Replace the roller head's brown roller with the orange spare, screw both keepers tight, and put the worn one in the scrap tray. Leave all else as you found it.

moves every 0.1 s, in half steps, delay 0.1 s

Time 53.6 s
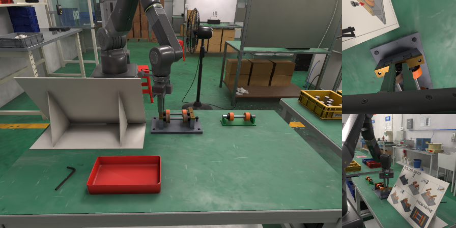C527 R498608461500600500499500600012e478470505

R498498501499382498500
R498498501500382500500
R498498501498382501500
R498498501499382498500
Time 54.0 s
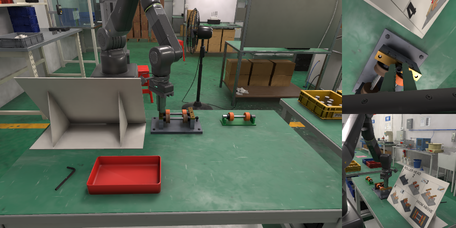C527 R498608461500600500421500562012e478470506

R498498501499382498500
R498498501500382500500
R498498501500382500500
R498498501500390500500
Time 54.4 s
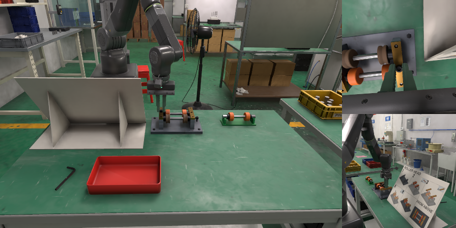C527 R498608461500600500403500477012e478470505

R498498501499432498500
hold
hold
R498498501500500500500
